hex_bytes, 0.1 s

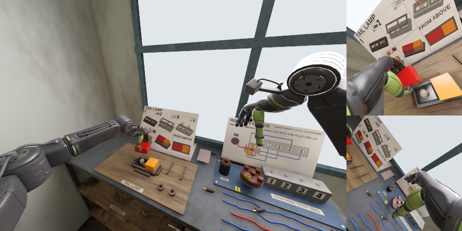R 257 214 341, 0 100 0, -1 0 100, 96, tips 15 -12 123, 21 106 124, 4 106 125, -13 107 122, -28 104 102. L -177 440 552, -1 100 1, -30 0 -96, 50, tips 16 -14 124, 21 -80 125, 4 -79 125, -13 -79 122, -28 -75 109. Base. Camera 558, 0 41 91, 100 0 0

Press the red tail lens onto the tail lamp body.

8047FE7FE80080080000080080080080080080080080080080080080080080080084E8A580F7FF80B863A12800800800800800800800800800800800800800800800800800800
